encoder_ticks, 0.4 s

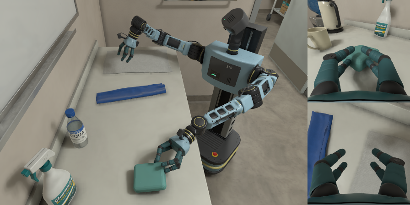R joints 111 79 -74 95 -102 102 -57, 485 -495 1029, 46 -20 -86, -39 -92 0, 59, tips 19 -38 131, 19 38 131, -19 38 131, -19 -38 131. L joints 102 8 -125 35 -134 18 -8, 852 151 977, 98 -5 -19, -5 -100 0, 13, tips 19 12 131, 19 -16 131, -19 -27 132, -19 26 132. Torso joints 516. Camera 1187 422 1657, -55 -51 -66, -69 73 1
3312,2951,1203,3127,886,3203,1403,59,19,-38,131,19,38,131,-19,38,131,-19,-38,131,3212,2135,620,2445,520,2250,1958,13,19,12,131,19,-16,131,-19,-27,132,-19,26,132,516

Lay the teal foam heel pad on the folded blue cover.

3312,2951,1203,3126,885,3203,1403,59,19,-38,131,19,38,131,-19,38,131,-19,-38,131,3304,2197,659,2568,584,2311,1873,0,19,3,131,19,-9,131,-19,-25,131,-19,22,131,516
